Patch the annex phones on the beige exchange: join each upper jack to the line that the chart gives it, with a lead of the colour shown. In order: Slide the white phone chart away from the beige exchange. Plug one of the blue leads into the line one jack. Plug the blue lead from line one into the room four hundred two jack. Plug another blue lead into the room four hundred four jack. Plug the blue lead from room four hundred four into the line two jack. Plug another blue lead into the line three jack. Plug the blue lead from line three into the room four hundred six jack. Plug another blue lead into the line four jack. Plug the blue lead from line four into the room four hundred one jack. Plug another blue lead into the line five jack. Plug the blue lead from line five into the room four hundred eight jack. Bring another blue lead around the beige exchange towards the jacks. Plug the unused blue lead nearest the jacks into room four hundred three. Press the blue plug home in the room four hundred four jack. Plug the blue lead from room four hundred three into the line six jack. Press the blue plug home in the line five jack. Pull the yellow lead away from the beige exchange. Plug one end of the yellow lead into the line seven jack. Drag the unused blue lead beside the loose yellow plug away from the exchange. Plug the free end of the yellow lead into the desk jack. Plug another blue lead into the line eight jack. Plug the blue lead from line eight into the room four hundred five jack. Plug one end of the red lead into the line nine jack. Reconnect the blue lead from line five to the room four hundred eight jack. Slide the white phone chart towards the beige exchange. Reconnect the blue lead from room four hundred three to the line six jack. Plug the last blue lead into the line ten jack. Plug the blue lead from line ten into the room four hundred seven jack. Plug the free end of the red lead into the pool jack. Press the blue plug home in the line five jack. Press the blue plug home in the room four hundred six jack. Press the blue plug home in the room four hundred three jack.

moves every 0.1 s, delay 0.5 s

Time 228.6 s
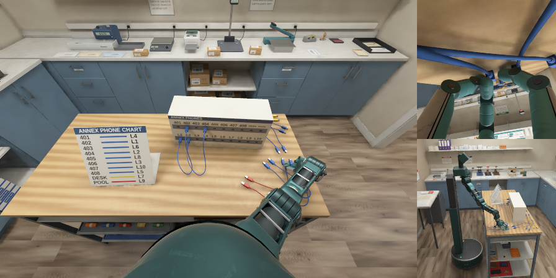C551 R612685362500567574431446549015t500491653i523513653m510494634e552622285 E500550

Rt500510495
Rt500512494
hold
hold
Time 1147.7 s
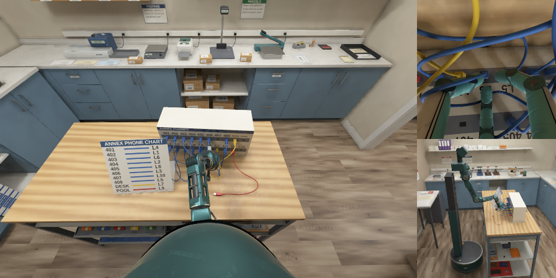C551 R501688378497559581416455530019t500486653i521512652m487508652e498647271 E500550

R504493497m499500501
R505492497
R504491497
R504490496
R503490495
R503490494
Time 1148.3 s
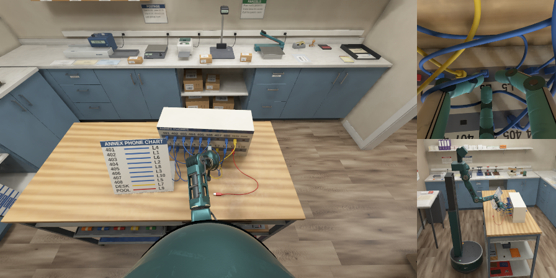C551 R501687377497559581416455530019t500486653i521512652m487508652e498647271 E500550

R502490494
R502490494
hold
R500497498
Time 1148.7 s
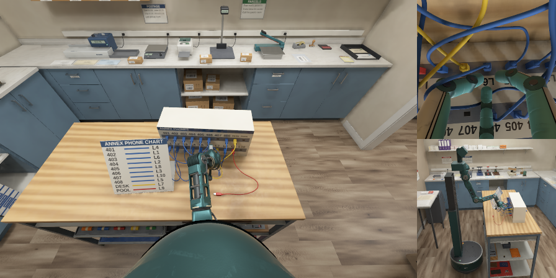C551 R503684376497559581416455530019t500486653i521512652m486508653e499648270 E500550

hold
hold
hold
hold
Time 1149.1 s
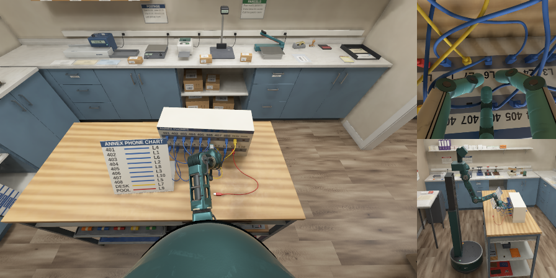C551 R504680374497559581416455529019t500486653i521512652m486508653e499648268 E500550

R500500500
hold
R500499496
R500496490
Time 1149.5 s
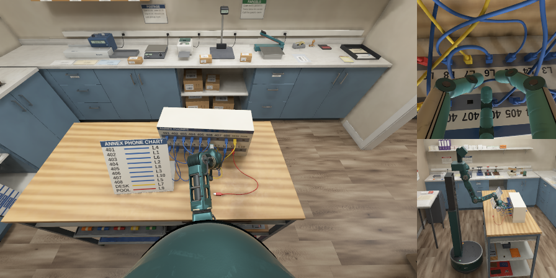C551 R504679374497559581416455530019t500486653i521512652m486508653e499648268 E500550

R499491481
R499486474
R499483469500499501500
R499481468502498503500
R499479470504497505500
R499476474505496506500
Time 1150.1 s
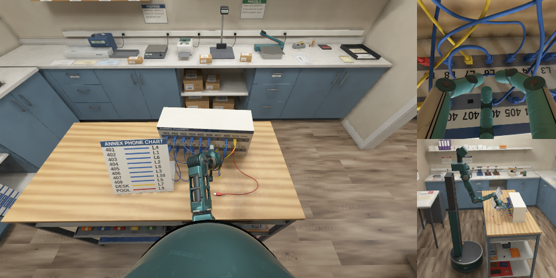C551 R504679372497559581416455530019t500486653i521512652m486508653e499649266 E500550

R497471483505495507500
R494467494506494508500
R489467504506494508500
R485470510506494508500
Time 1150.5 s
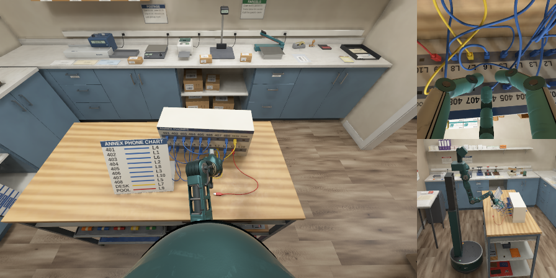C551 R503672360495558581416453528019t500486653i521512652m486508653e500651257 E500550

R482474514506494507500
R480476517505495506500
R479478520505496506500
R479479523504496506500
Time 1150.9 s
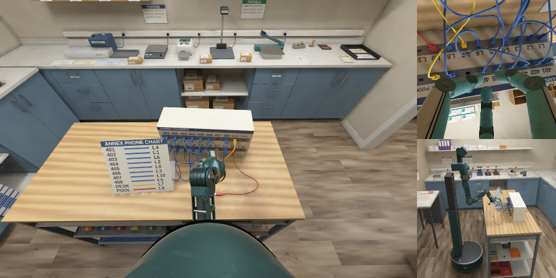C551 R501660353484551584420443519019t500486653i521512652m486508653e502652250 E500550

R479481525504496505500
R479483526504496505500
R482487523503497504500
R489491517502498503500
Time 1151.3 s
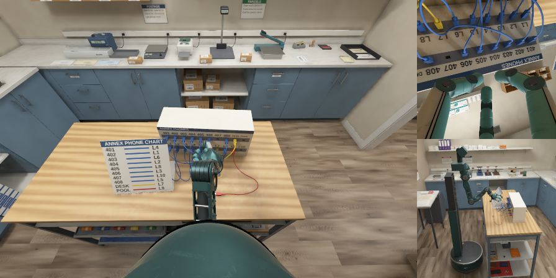C551 R494648358472542586425435508019t500486653i521512652m486508653e501651256 E500550

R494495510
hold
R500499500
hold
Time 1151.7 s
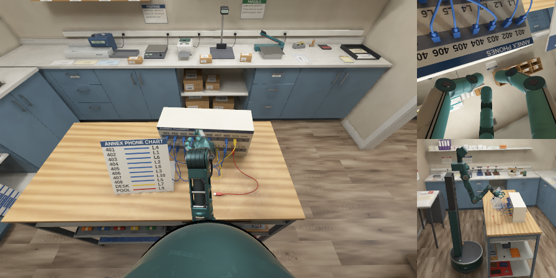C551 R485640368465535587430429500019t500486653i521512652m486508653e499649267 E500550

hold
B496500500
B485500500
B469500500
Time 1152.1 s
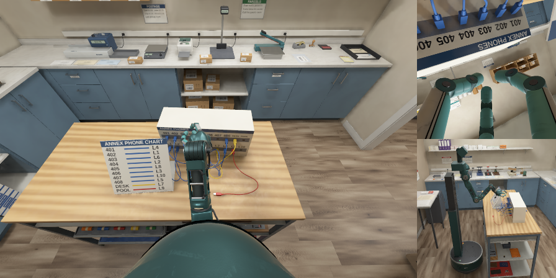C551 R482638373462532587432427497019t500486653i521512652m486508653e498647271 E500550

B455500500
B446500500
B442500500
B445500499
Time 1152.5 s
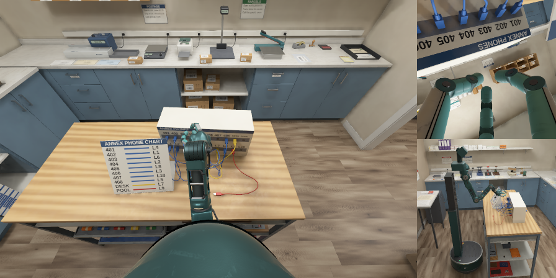C551 R482638373462532587432427498019t500486653i521512652m486508653e498647271 E500550

B455500499
B469500500
B485500500
B497500497
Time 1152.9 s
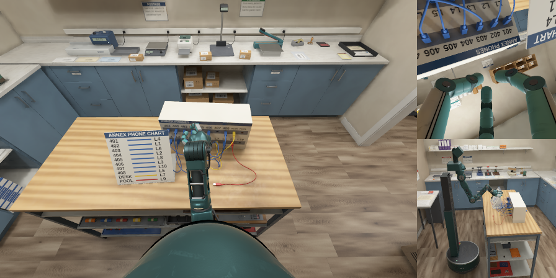C551 R482638372462532587432427498019t500486653i521512652m486508653e498647270 E500550

B501500491
B501500483
B500500475
R501498497 B500500468
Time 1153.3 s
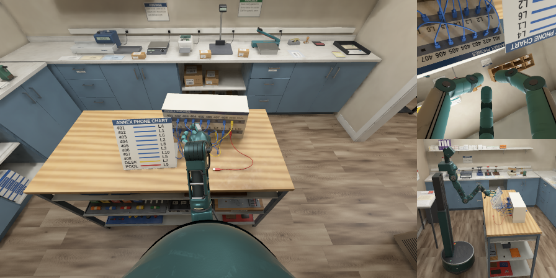C551 R482637373462532587432427497019t500486653i521512652m486508653e498648273 E500550

B500500461
R501500500 B500500455
B500500449
B500500443
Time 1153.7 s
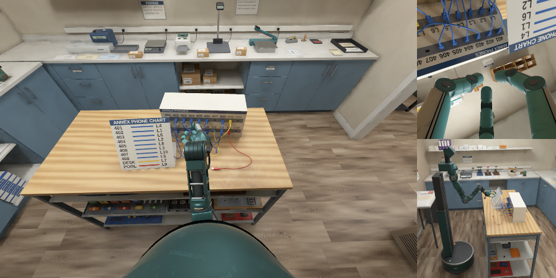C551 R482638372462533587432427498019t500486653i521512652m486508653e499647270 E500550

R501500500 B500500437
B500500432
B500500428
B500500424
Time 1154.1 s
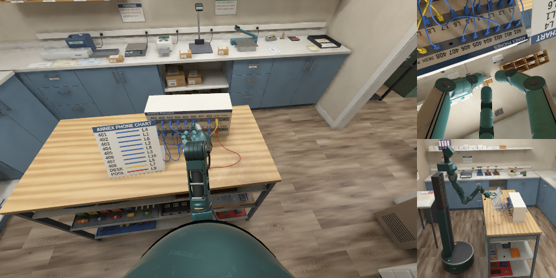C551 R482637373462532587432427497019t500486653i521512652m486508653e498647272 E500550

B500500420
B500500417
R501500500 B500500415
B500500413
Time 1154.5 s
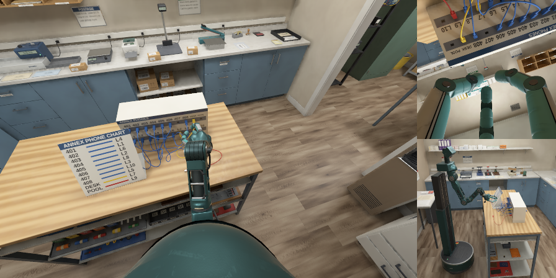C551 R482638373462532587432427497019t500486653i521512652m486508653e499647271 E500550

B500500411
B500500411
R500500500500501500500 B500500411
B500500411
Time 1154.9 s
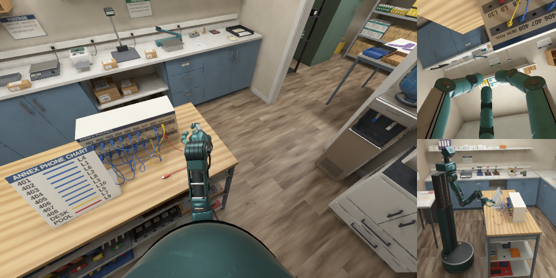C551 R482638373462532587432427497019t500486653i521512652m486508653e499647271 E500550

B500500413
B500500415
B500500417
B500500420
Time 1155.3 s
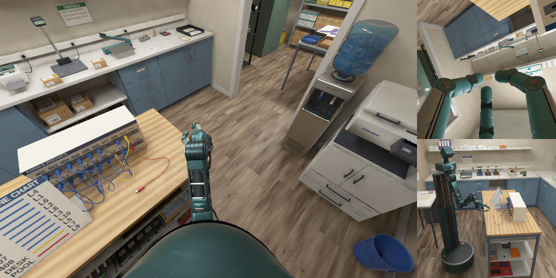C551 R482638373462532587432427497019t500486653i521512652m486508653e499647271 E500550

B500500424
B500500428
B500500433
R499500500 B500500439
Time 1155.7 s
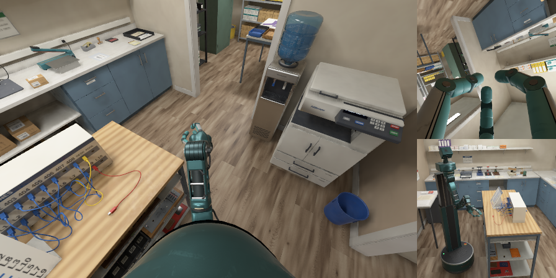C551 R482638373463532587432427498019t500486653i521512652m486508653e499647271 E500550

B500500445
B500500450
B500500456
R499500499 B500500463
